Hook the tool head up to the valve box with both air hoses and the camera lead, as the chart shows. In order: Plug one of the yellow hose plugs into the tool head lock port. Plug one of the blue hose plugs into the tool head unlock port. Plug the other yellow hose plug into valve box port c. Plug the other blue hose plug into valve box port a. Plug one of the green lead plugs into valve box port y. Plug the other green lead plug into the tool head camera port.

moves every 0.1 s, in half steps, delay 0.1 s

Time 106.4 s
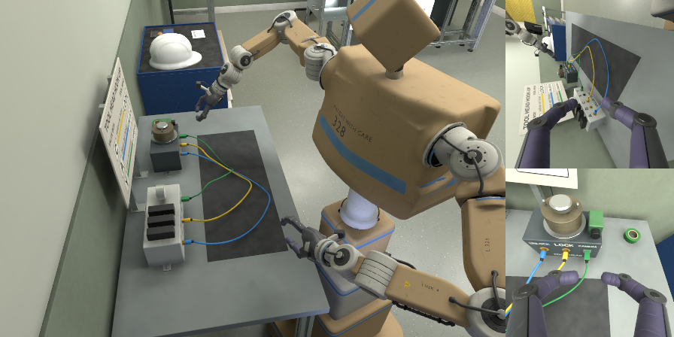C541 R440705569435576495485494599030t500477630i500523630e531623589 L521694408450545574525589462036t500526646i500474646e604655329

hold
hold
hold
hold
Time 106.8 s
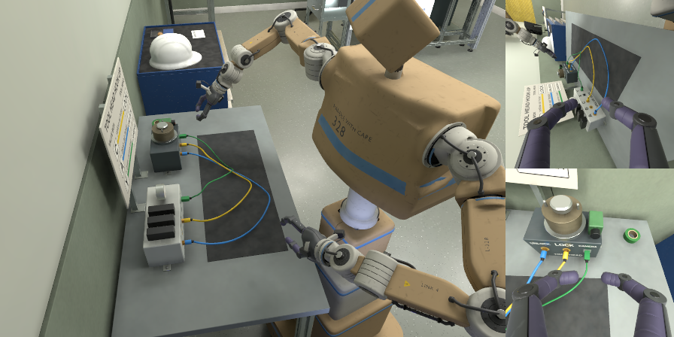C541 R440705569436576495485494599030t500477630i500523630e532623589 L521694408450545574525589462036t500526646i500474646e604655329

hold
hold
hold
hold
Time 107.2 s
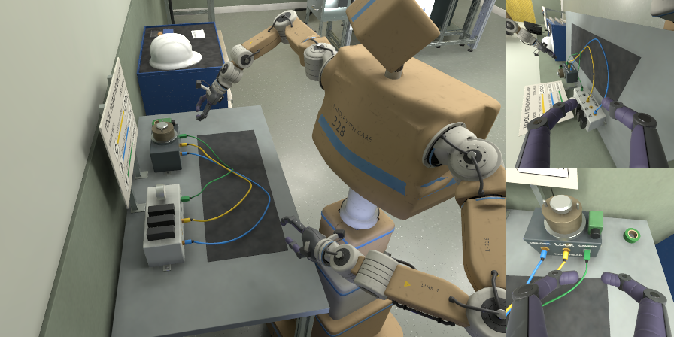C541 R440705569436576495485494599030t500477630i500523630e532623589 L521694408450545574525589462036t500526646i500474646e604655328

done
